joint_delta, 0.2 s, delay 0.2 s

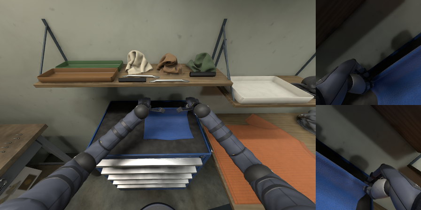R joints 34 29 -33 99 8 -62 39, 666 -195 1041, 40 0 -92, 92 0 40, 0, tips 16 39 125, 21 54 127, 3 53 126, -12 47 122, -27 49 109. L joints 41 15 -46 94 -5 -69 50, 666 66 1039, 40 0 -91, -91 -1 -40, 0, tips 15 -37 125, 20 -53 126, 5 -51 127, -12 -47 122, -28 -49 109. Torso joints 814. Base. Head 0 41. Camera 135 0 1534, 75 0 -66, 0 -100 0

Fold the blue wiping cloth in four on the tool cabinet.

R424538509614435501552500t502523491i499485494m501493496r500501500l500500500 L446528485609430474534500t502475490i500514494m500510495r500500500l500500500
